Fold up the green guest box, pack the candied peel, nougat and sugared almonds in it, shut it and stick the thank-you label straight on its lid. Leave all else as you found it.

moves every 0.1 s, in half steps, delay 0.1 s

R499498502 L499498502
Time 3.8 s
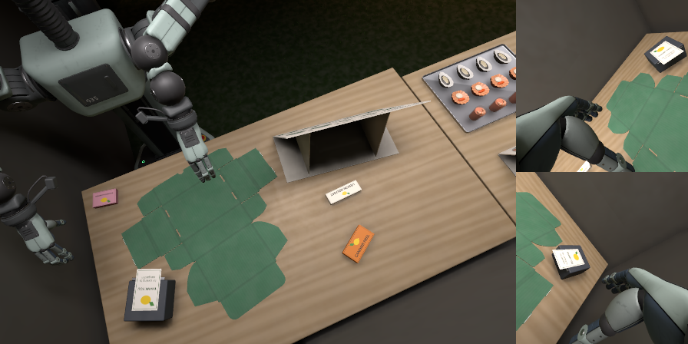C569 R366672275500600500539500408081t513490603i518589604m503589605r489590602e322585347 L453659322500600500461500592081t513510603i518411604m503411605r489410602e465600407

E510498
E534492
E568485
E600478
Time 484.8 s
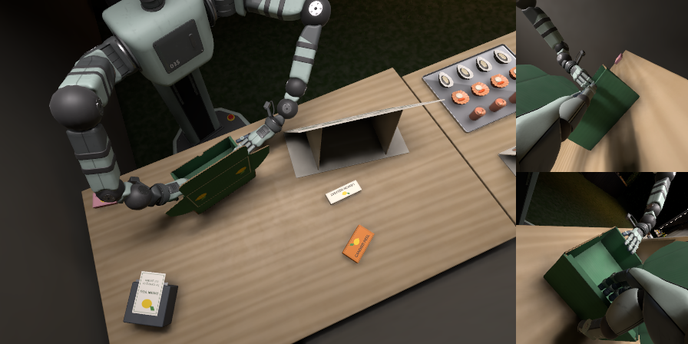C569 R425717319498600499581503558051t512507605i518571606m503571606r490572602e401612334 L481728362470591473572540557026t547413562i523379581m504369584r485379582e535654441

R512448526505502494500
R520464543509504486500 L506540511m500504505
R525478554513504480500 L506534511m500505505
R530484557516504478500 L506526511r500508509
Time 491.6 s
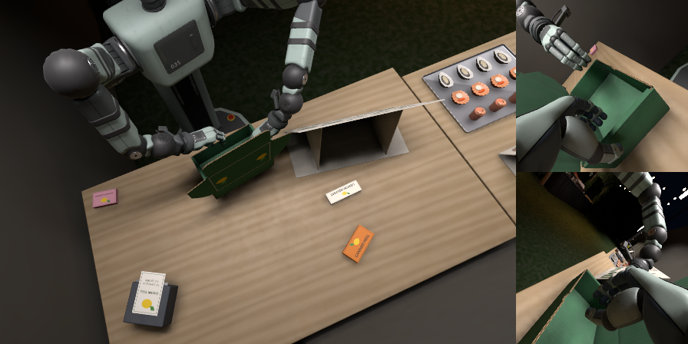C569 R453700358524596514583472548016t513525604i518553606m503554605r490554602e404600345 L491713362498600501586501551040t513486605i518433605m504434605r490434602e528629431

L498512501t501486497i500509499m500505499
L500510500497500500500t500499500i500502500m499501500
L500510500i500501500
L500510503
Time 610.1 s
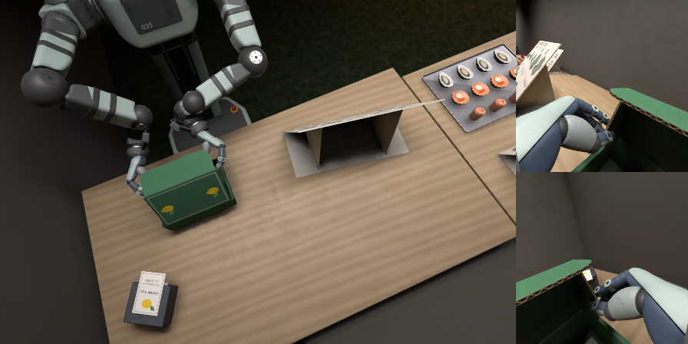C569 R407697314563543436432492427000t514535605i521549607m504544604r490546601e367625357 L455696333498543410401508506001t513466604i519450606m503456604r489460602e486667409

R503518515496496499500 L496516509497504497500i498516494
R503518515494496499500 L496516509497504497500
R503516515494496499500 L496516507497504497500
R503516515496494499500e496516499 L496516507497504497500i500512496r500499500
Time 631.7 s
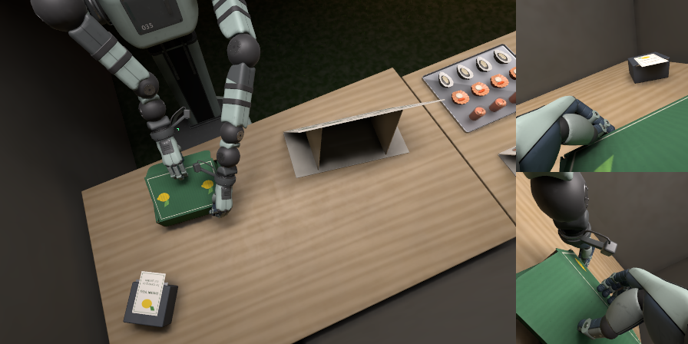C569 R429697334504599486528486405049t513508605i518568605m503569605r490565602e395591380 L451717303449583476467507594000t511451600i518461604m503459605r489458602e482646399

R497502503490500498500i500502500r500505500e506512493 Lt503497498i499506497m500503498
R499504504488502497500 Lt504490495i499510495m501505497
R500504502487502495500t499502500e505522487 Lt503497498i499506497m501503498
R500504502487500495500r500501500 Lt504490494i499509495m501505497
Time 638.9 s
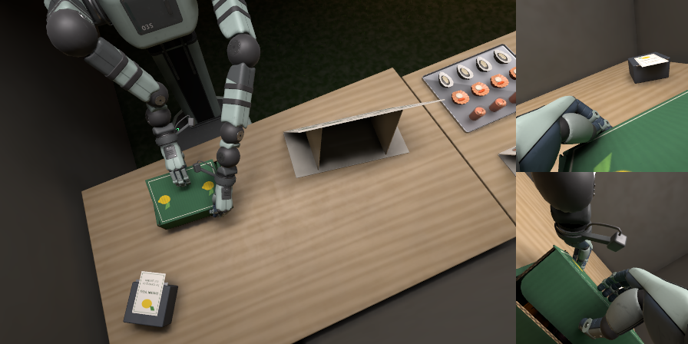C569 R431703329510595469527468409048t512509604i518570605m503570605r490570602e396602374 L451717303449583476467507594000t510445597i517463603m503463602r489461602e482646399

R499512506490502498500
R499512506493502496500
R498512508493500496500t501503501m500499500
R498512508490500498500e505532489
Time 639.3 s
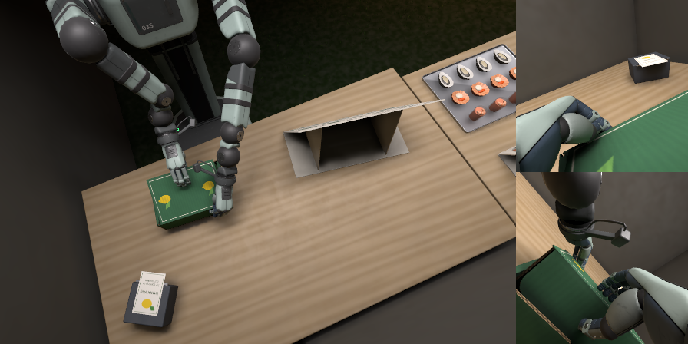C569 R430705330511592464525462411049t513509604i518570605m503571605r490570602e399606374 L451717303449583476467507594000t510445597i517463603m503463602r489461602e482646399

R498512508490500498500
R501510506e495530487
R501506504496500499500t501502500i500499500
Rt501508499i500495500m500498500r500496500
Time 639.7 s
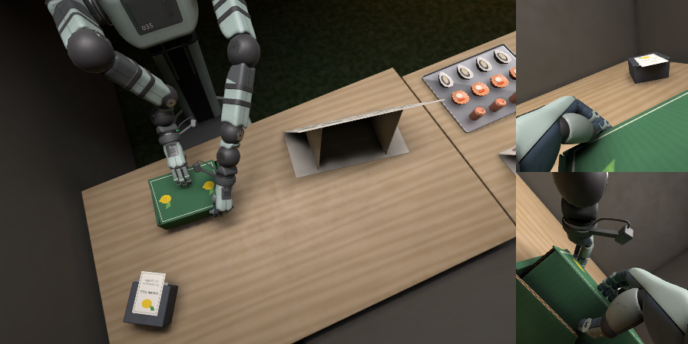C569 R430708331512590459525457413050t512508605i518570605m503571605r490570602e400612372 L451718303449583476467507594000t510445597i517463603m503463602r489461602e482646399

Rr500495500
Ri500496500
Rt501507500
Rr500499500
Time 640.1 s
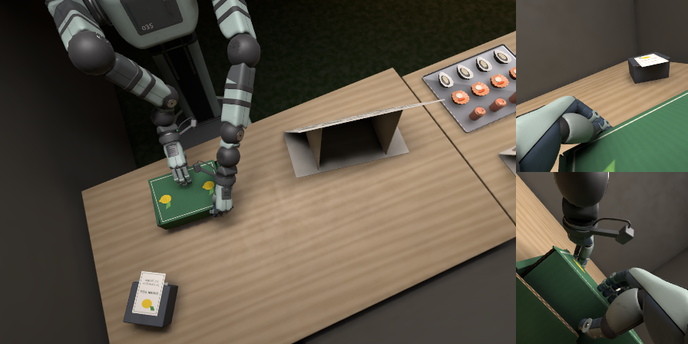C569 R430708331512590458525456414048t512509604i518569605m503570605r490566602e400613371 L451717303449583476467507594000t510445597i517464603m503463602r489461602e482646399

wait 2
Rt501506500i500498500
Rt501505500
Rt501504500i500499500
Rt501503500m500499500
hold
Rt501504500
Rt501507500i500498500
Rt502508500i500497500m500498500
Ri500496500
hold
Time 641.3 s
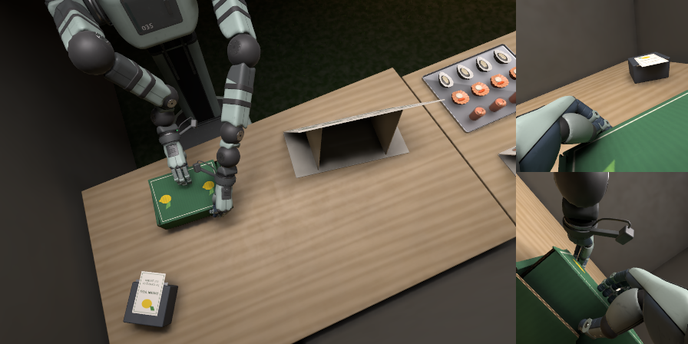C569 R430708331512590458525456414049t512508605i518569605m503570605r490566602e400613371 L451717303449583476467507594000t510445597i517464603m503463602r489461602e482646399

Rt501506500i500497500
Rt501505500i500498500
Rt501504500i500499500
hold
R500500502
Rt502505500i500498500
Rt502506500
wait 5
R500498502504500501500
R499496504508500502500
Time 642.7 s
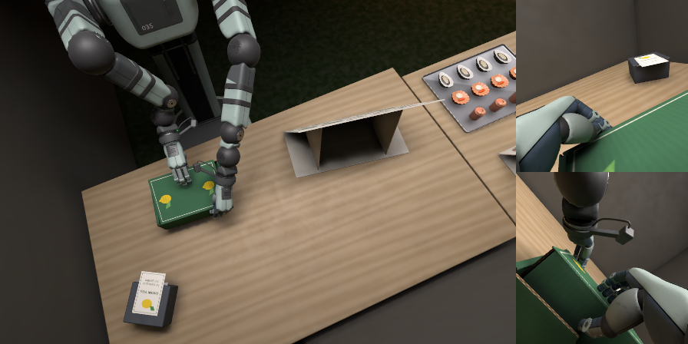C569 R430708331512590458525456414048t512509605i518569605m503570605r490566602e400613371 L451717303449583476467507594000t510445597i517464603m503463602r489461602e482646399

R497494505512500503500
R496494507516500504500t500505500
R496494509516500504500
R496496509516500504500
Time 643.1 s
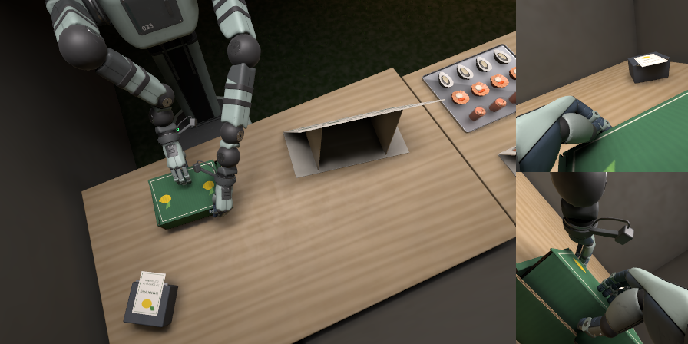C569 R430707332511593464526462411048t513509605i518569605m503570605r490566602e397608371 L451718303449583476467507594000t510445597i517464603m503463602r489461602e482646399

R495498513513500505500i500497500
R494498515511500505500m500497500
R494500517510500502500
R494500517510500502500t500496500i500502500m501500500r500504500 Lt503504502i499503498m501498501r500499500
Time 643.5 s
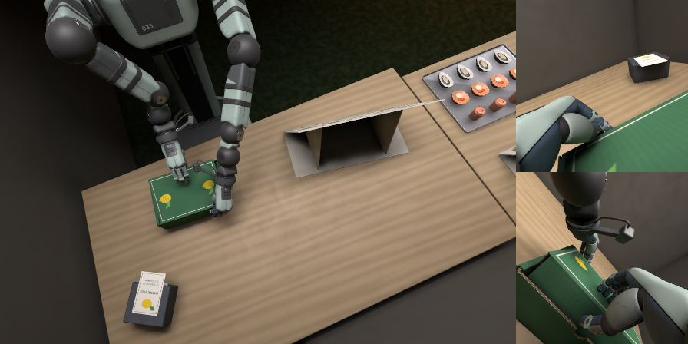C569 R429706334508596475527474407043t513513605i518567605m503570605r490566602e394604371 L451718303449583476467507594000t510445597i517464603m503463602r489461602e482646399

R500498502500500500500i500504500 Li499502499r500496500
Rr500504500 Lt503503501i499504498
Ri500502500 Lt504495497i499509496m500501500
Ri500499500 Lt504491494i499512494m500502499
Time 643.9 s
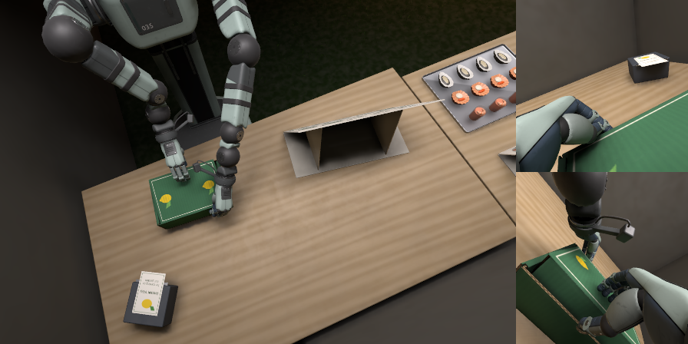C569 R429706335507597477527476407047t513510605i518569605m504570605r490569602e393603371 L451718303449583476467507594000t512446597i517463603m504464602r489460602e482646399

Ri500499500m499500500 Lt504489493i499512493
Lt502511506i500499501m500495503
Lt504497499i499506497m501499501
L499498504t504497499
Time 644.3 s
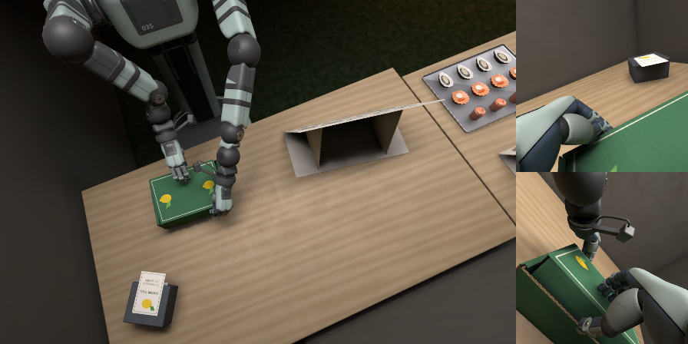C569 R429706335507597476527475407048t513510605i518570605m504570605r490570602e393603371 L451718303449583476467507594000t511446596i517465603m503464602r489458602e482646399

Lt501513506i499500500m500494503
Lt505485490i497520489m500502498r500504500
hold
hold
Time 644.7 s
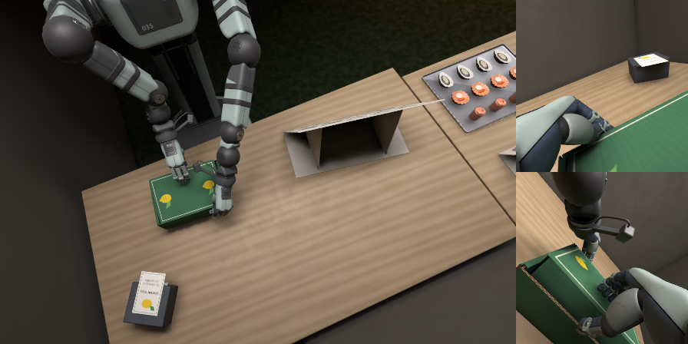C569 R429706335507597476527475407048t513509605i518570605m503570605r490570602e393603371 L451718303449583476467507594000t511446597i517463604m504465601r489459603e482646399

Lt506486491m501502499
Lt503517508i500494502m500493504r500497500
Lt506486491i497516490m501502499r500501500
Lm500502499
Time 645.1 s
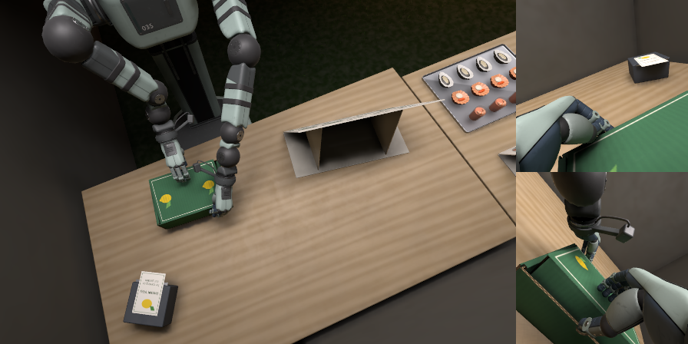C569 R429706335507597476527475407048t513509605i518570605m503570605r490570602e393603371 L451718303449583476467507594000t512446597i518461604m504464601r489460602e482646399

Lt503497498i499508496m500499501r500498500
Lt504486490i497517490m500502499r501501499
Lt505487490i498515491r500498500
Lt505486491i498517490r500502500
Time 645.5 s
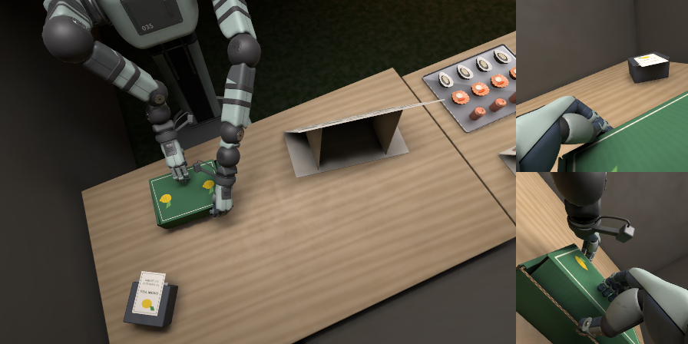C569 R429706335507597476527475407048t513509605i518570605m503570605r490570602e393603371 L451718303449583476467507594000t512445597i517464603m504466600r490461602e482646399

hold
hold
Li497516491
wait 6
R499500506
R496502507502500500500
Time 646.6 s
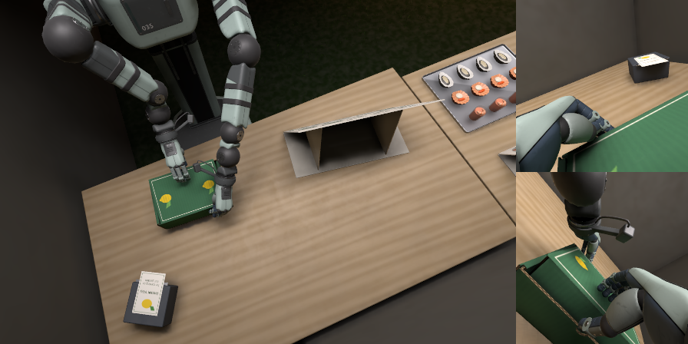C569 R429706335507597476527475407048t513509605i518570605m503570605r490570602e393603371 L451718303449583476467507594000t512444597i518463604m504466600r489462602e482646399

R495506511506500501500
R493508513508500502500
R493512511
R494514509503500503500m501497500
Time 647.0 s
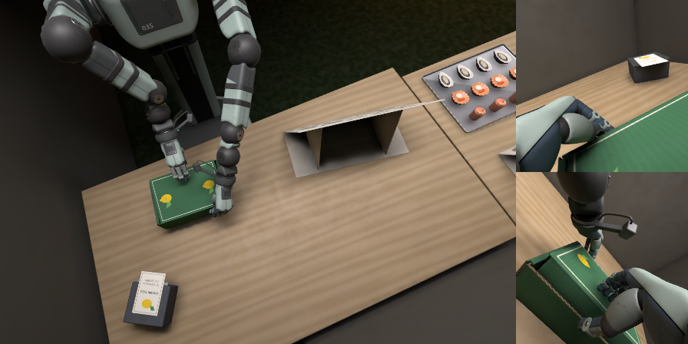C569 R428708337506598480528479406049t513509605i518570605m503572606r490570602e393603371 L451718303449583476467507594000t512444597i518463604m504466600r489462602e482646399

R494514507
R496510507
Rm500496499
hold
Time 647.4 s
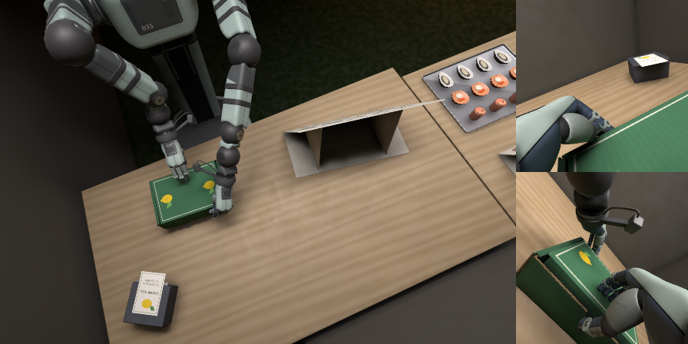C569 R427710338505598481528480406049t513509605i518570605m504571606r490570602e393605370 L451718303449583476467507594000t512444597i518463603m504466600r489462602e482646399

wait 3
R498500502
R498502502m499498500
R498504502
R499506504
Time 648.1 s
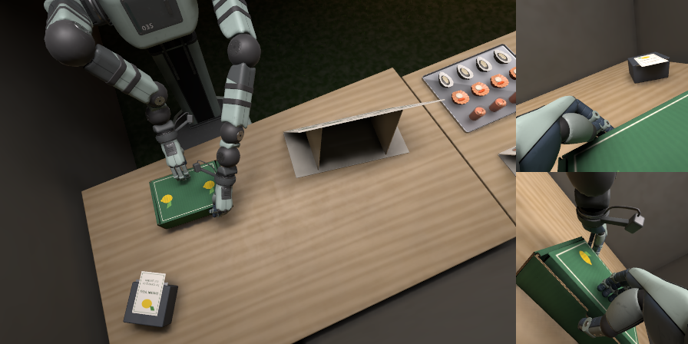C569 R427711338505598481528480406047t513509605i518570605m503569605r490570602e393605370 L451718303449583476467507594000t512444597i518464603m504466600r489462602e482646399

R499506504m500499501
R500506502
R500506502
R500508502m500500501
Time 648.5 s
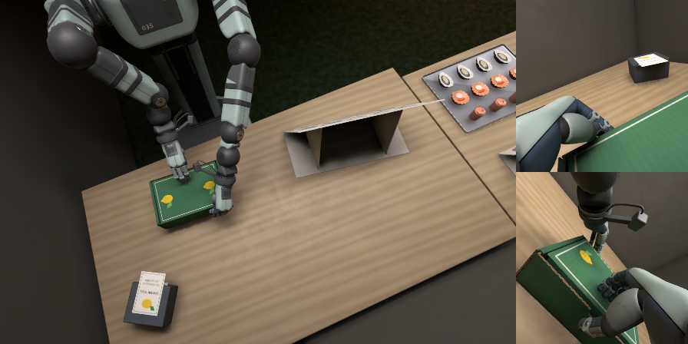C569 R427712338505598481528480406047t513509605i518570605m503568605r490570602e394606370 L451718303449583476467507594000t512444597i518464603m504466600r489462602e482646399

R500508502m500501500
R499506504
R499504504
R500506502m500501500
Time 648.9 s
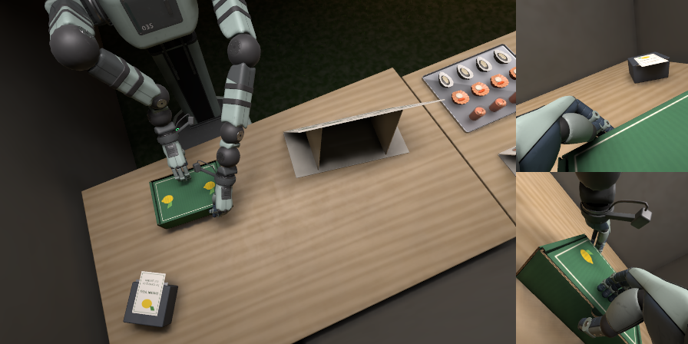C569 R427713338505598481528480406047t513509605i518570605m503569605r490570602e394608370 L451718303449583476467507594000t512444597i518464603m504466600r489462602e482646399

R500506502
R499508504m500501501
hold
R500498502m501502501
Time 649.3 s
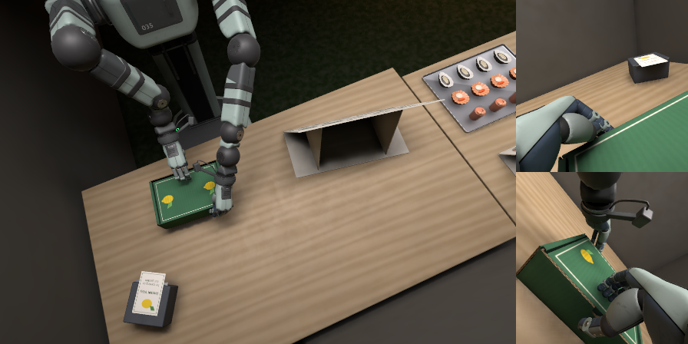C569 R427714338506598480528479406048t513509605i518570605m503569605r490570602e395608370 L451717303449583476467507594000t512444597i518464603m504466600r489462602e482646399

hold
R500500500
hold
hold
hold
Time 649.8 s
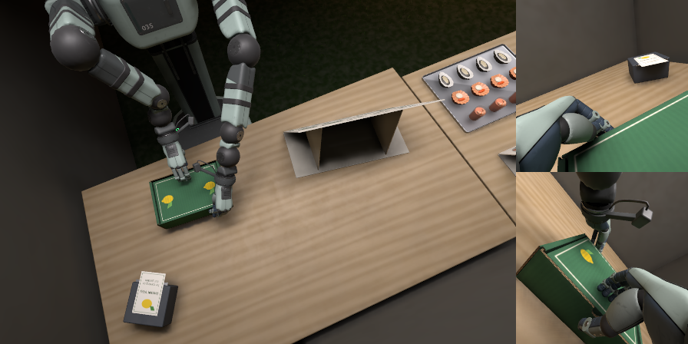C569 R427714338505598481528480406048t513509605i518570605m504569605r490570602e394608370 L451718303449583476467507594000t512444597i518464603m504466600r489462602e482646399

Rm500501501
hold
hold
Rm499502501
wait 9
Rm500502500
hold
hold
hold
hold
Rm500502501
hold
hold
hold
hold
R500496502 L502494500
R498492502 L505490497
R498486502 L508486494t501516507i500496502m499493505r500496500
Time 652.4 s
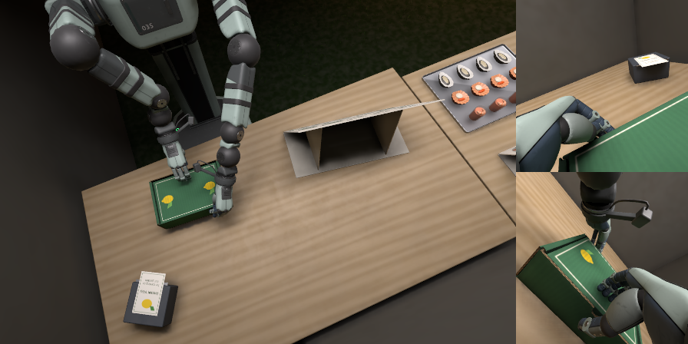C569 R427713338505598481528480406049t513509605i518570605m503571606r490570602e394608370 L451717302449583476467507594000t512444597i518464603m504466600r489462602e482646399

R497482503m500499500 L507482495
R497480503 L509480498t501517507i500496501m499492504
R495480503 L512478501t502507503i499503498m500495502
R493482505 L512478503t502502501i499506498m500496502
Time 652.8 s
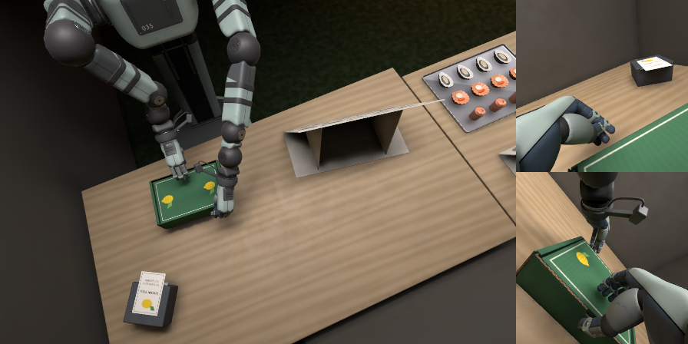C569 R426710338505598481528480406048t513509605i518570605m503571606r490570602e393605370 L453714301449583476467507594000t512447598i518462604m504465601r489458602e482644399

R493482505 L511476505t504492495i498511495m500499501
R495480505 L511478505t504489493i498511494m500501500
R495482505 L512478503t501510505i499499500m500494503
R495484503 L509480504t501512506i499498501m499493504
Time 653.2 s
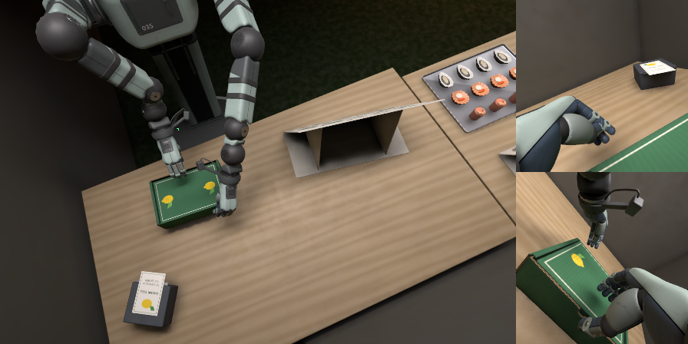C569 R425706339505598481528480406048t513509605i518570605m503571606r490570602e392601371 L456709301449583476467507594000t512447597i518464603m504466601r489458602e485641400

R497488503 L505484505t503496498i499507497m500497502
L503490503
L502496502t502503502i500506498m500495503
Lt502506503i501500500
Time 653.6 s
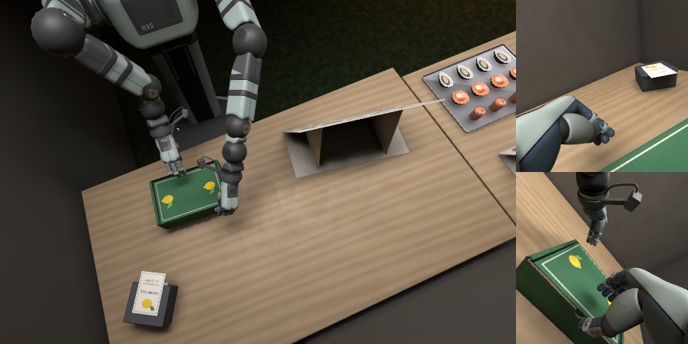C569 R425704339505598481528480406048t513509605i518570605m503571606r490570602e391599372 L457707301449583476467507594000t512444596i516470601m504465601r489458602e486639400

R498498502 Lt501511506i501491504m500494503
Lt500519508i501487505m499492504
hold
hold
hold
hold
Lt501518508i501488505
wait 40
R489492495497498497500t500501500i500497500m500497500r500497500 L504488511499502496500t500519508i501487506r500499500
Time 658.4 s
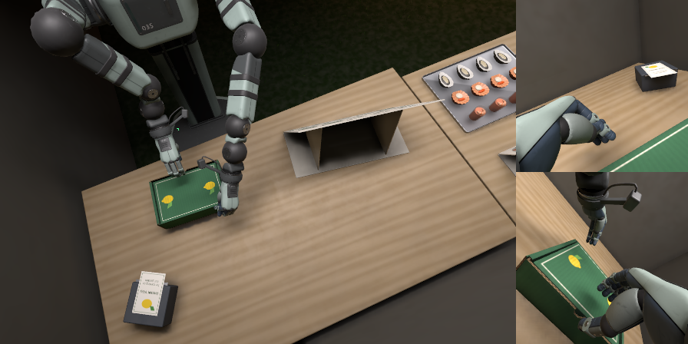C569 R425704339505598481528480406048t513509605i518570605m503571606r490570602e390599372 L457707301449583476467507594000t512445597i516471600m504465601r489458602e486639400

R476486488495496497500t500505500i500494500m500494500r500495500 L508474518500506492500t500524508i501484506m499487504r500494500
R464478479491496496500t500508500i500495500 L510460527501510488500t501529508i501478506m499485504r500492500
R454474475487494495500t500505500i500495500m500494500r500495500 L513454532500512484500t501530508i501474507m499483504r500489500
R451470470485494494500t500504499i500495500m500494499r500495500 L515450532500512482500t501531508i501468509m498479506r500491500
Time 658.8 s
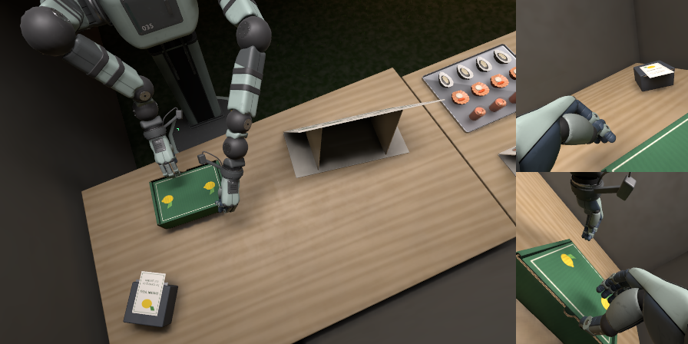C569 R420702336508597478529476407040t513513605i518565605m503566606r490566602e386597371 L459703304453585478471509595000t512446596i516476596m504465599r489454602e490633401

R453470471487494495500t500503499i500497500m500498499r500495500 L513450532500512482500t500532509i501469510m499479507r500492500
R454470469487492495500t500514497i500492499m500495499 L511454533500514484500m498479509
R456472467487492495500t499502500i500499500m500499500 L508460537498516483500m498481508
R459478464485492493500t500509498i500493498m500496499 L503464542495518485500
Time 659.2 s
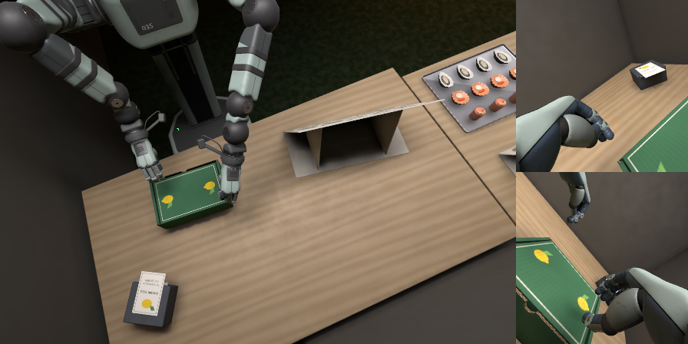C569 R412696330512594469532467411031t513518604i517561605m503561605r490561602e373593370 L462694310461590481480512597000t513445593i517471595m504464595r489444602e495620405

R462482459482492490500t500495501i500502500m500501500 L498468547495520487500t499533512
R466488453480494489500t500496501 L495472550494522488500e528472529
R469492448478494489500m500501501 L494474552494522488500
R473494449476492486500 L495474550494522488500
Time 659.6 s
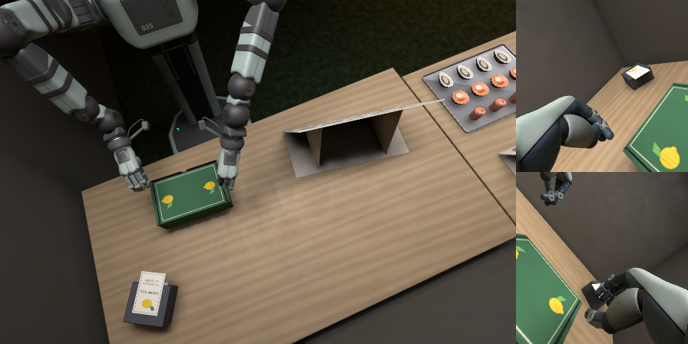C569 R403692321519589459535455418023t513523604i518557604m503559605r490560602e364594367 L462687319469593482495517598000t513444592i517471595m504464595r489443602e501611411

R473494449476492486500 L495474548492522488500
R471494448476494486500 L491474549492522488500
R471496448476494486500 L490474551494522488500
R471498448476492486500 L492474552494522488500
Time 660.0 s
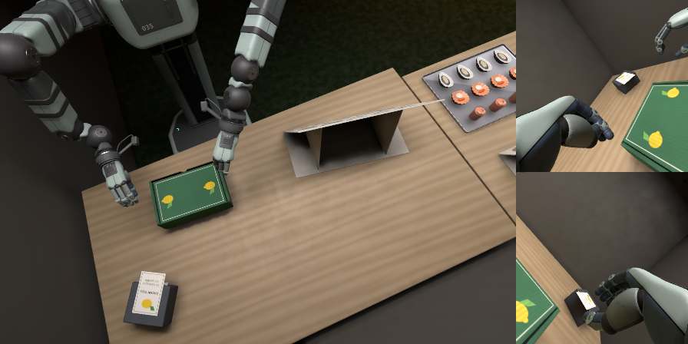C569 R397691308528580447534440428028t513519605i518559605m503560605r490560602e364606362 L461682329474595482512522597000t513444592i517471595m504464595r489443602e505605418

R471498448476492486500 L493472550492522488500
R471498448476494486500e462572485 L493472550492522488500
R473496449476494486500e449572490 L495474550494522488500
R473496447476494488500 L493476550494522488500e515484532
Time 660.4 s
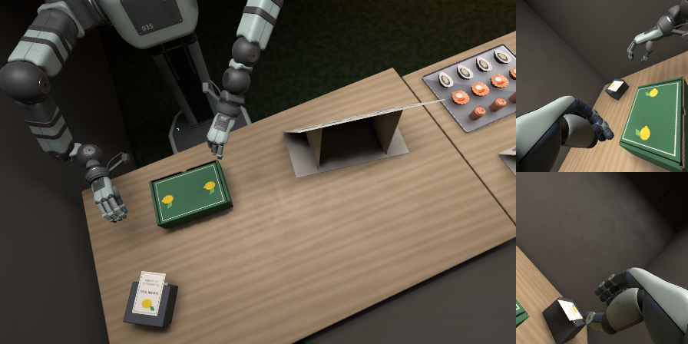C569 R391690296538567436531426441028t513519605i518559605m503560606r490560602e358621357 L460676339480596480530525592000t513444592i517471595m504464595r489443602e509599425

R471498448478494489500 L491476549494522488500
R477498458482494490500 L495480542494518490500
R480494469485496493500 L499482533495514493500
R491496486491498496500 L499490520
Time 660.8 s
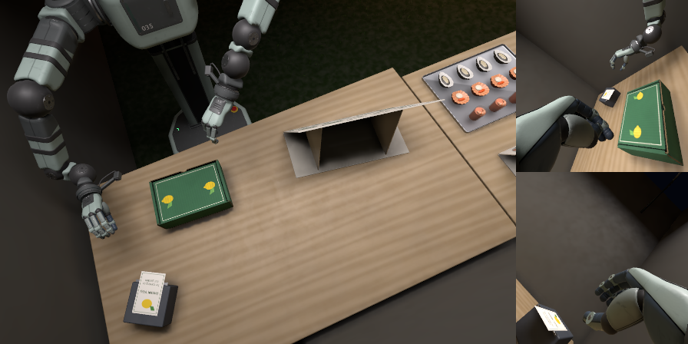C569 R385690283547551428526414456028t513519605i518559605m503560606r490560602e350635357 L458671350486597478547526584000t513444592i517471595m504464595r489443602e512595432

hold
L502500502500500500500
R502498502
hold
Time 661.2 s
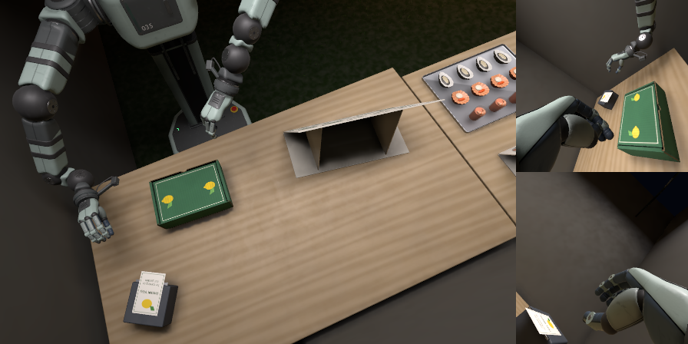C569 R383689281549547426525412460028t513519605i518559605m503560606r490560602e349639358 L458670352486597478550526582000t513444592i517471595m504464595r489443602e512594434

B501500500
B508502500
B520505500
B532507500
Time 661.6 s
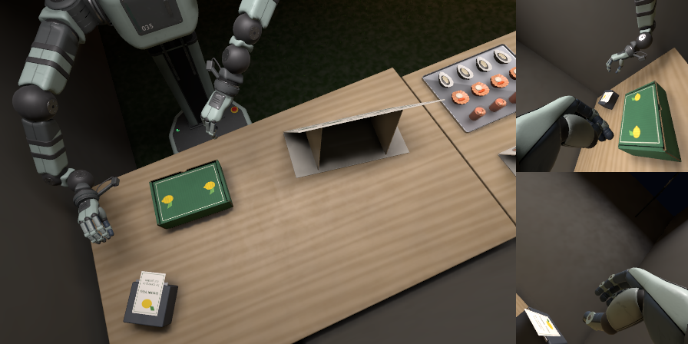C569 R384689280549547426525412460028t513519605i518559605m503560606r490560602e350639357 L459669351487597477550526582000t513444592i517471595m504464595r489443602e513594433

B538508500
B537509500
B529507500
B517504500
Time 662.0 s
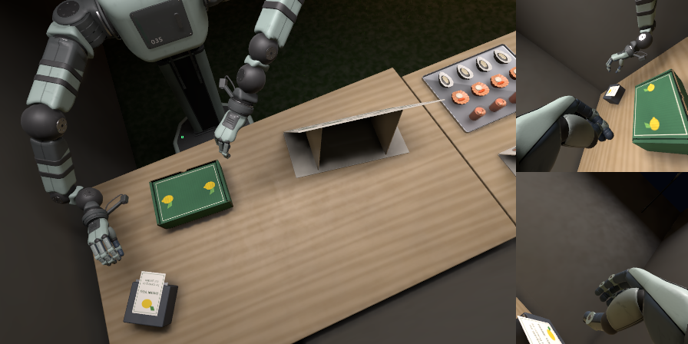C569 R393690267549548427525412460028t513519605i518559605m503560606r490560602e358639344 L468670337486597478550526583000t513444592i517471595m504464595r489443602e521594420

hold
hold
hold
hold
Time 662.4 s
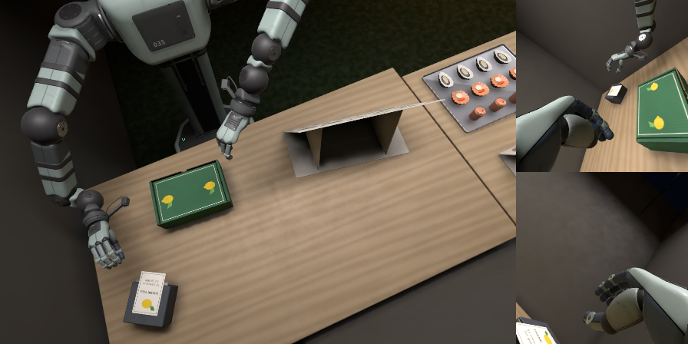C569 R394689265549547426525412460028t513519605i518559605m503560606r490560602e360638341 L469669336487596477550526582000t513444592i517471595m504464595r489443602e524593417

hold
hold
hold
hold
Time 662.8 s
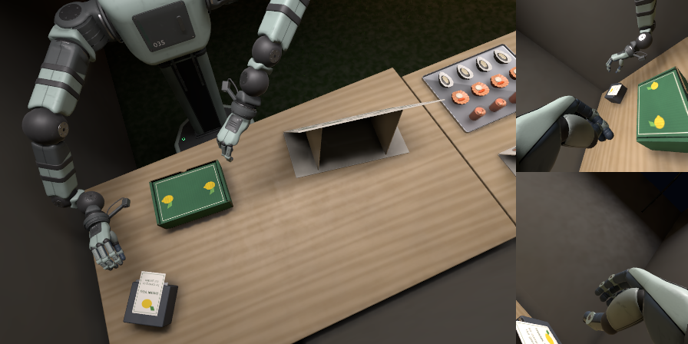C569 R395690264549547426525412460028t513519605i518559605m503560606r490560602e360639341 L470670335486597478550526583000t513444592i517471595m504464595r489443602e523594417

hold
hold
hold
hold
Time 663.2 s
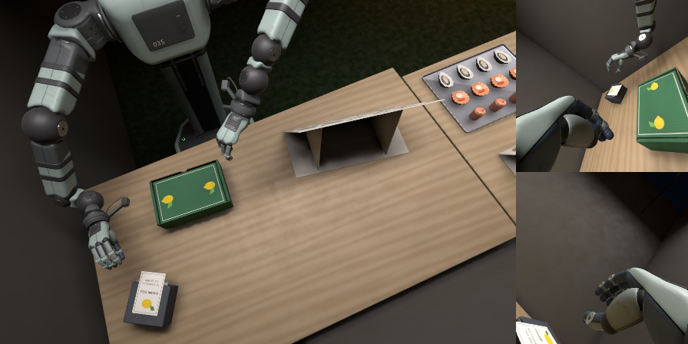C569 R395689264549547426525412460028t513519605i518559605m503560606r490560602e360639341 L469670335487597478550526582000t513444592i517471595m504464595r489443602e523594417

hold
hold
hold
hold
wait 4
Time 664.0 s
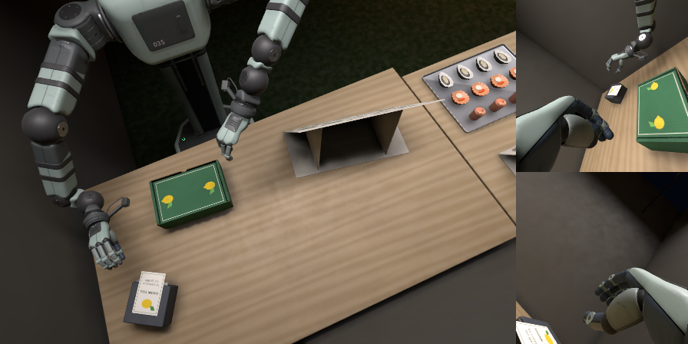C569 R395689264549547426525412460028t513519605i518559605m503560606r490560602e360639341 L469670335486597478550526582000t513444592i517471595m504464595r489443602e523594417

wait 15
R501504504 L500504502
R501516504e502522500 L500518502e499520496
R502532502e500538500 L502534502e498538498
R500546502e500550500 L502548502e500550498
R500554502e502558500 L502552502e501552494
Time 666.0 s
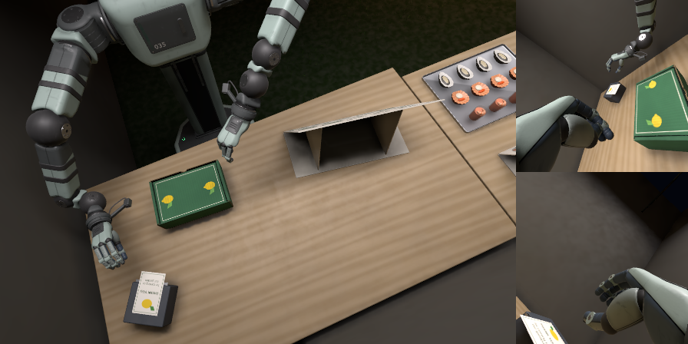C569 R395692264549547426525412460028t513519605i518559605m503560606r490560602e360643341 L469673335487597478550526582000t513444592i517471595m504464595r489443602e523598417

R501550504e502554500 L499550504e501548494
R502538502e500544500 L499540504e499542496
R499534504e500540500 L499536504e498540498
R499536504e500542500 L502538502e498542498
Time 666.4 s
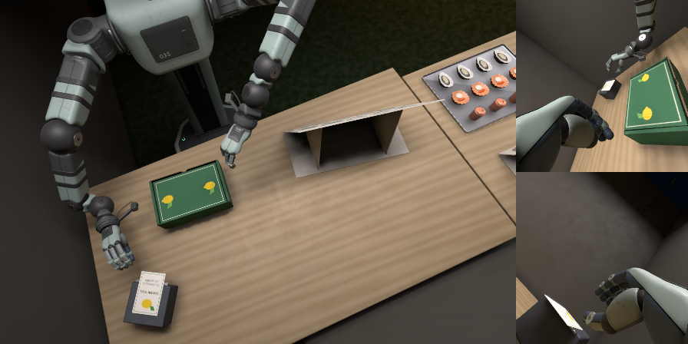C569 R395704264549547426525412460028t513519605i518559605m503560606r490560602e360654341 L469684335486597478550526582000t513444592i517471595m504464595r489443602e524608416

R502532502e500536498 L502534502e498542500
R502518502e500522498 L500518502e500528502
hold
R499496504
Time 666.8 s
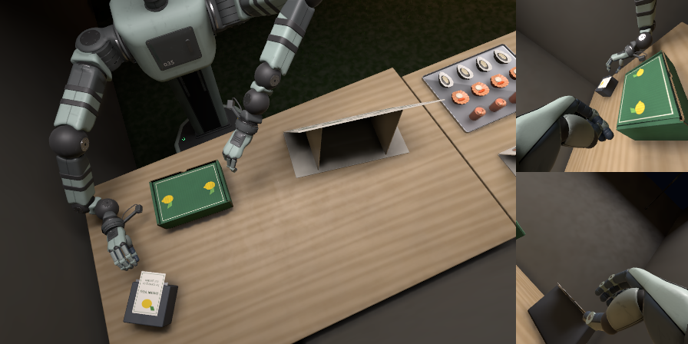C569 R395711264549547426525412460028t513519605i518559605m503560606r490560602e360660341 L469691335486597478550526582000t513444592i517471595m504464595r489443602e523615417

hold
hold
L502500500
hold
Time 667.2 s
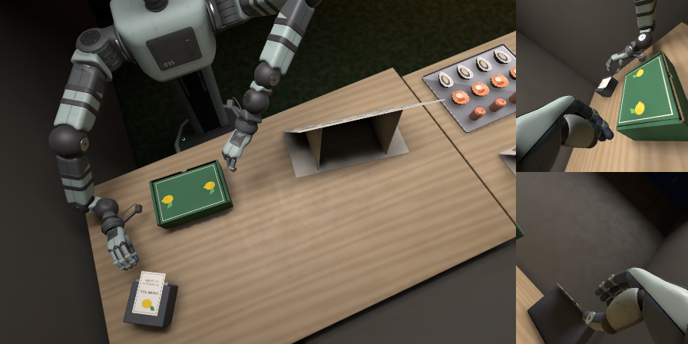C569 R395711264549547426525412460028t513519605i518559605m503560606r490560602e360660341 L469691335486597478550526582000t513444592i517471595m504464595r489443602e524615417

hold
R503502503 Lt500528512i501478510m499485510r500506500
R508504500 Lt499531512i501477510m499482510r500502500
R511508498 Lt499535512i501472510m499479510r500498500
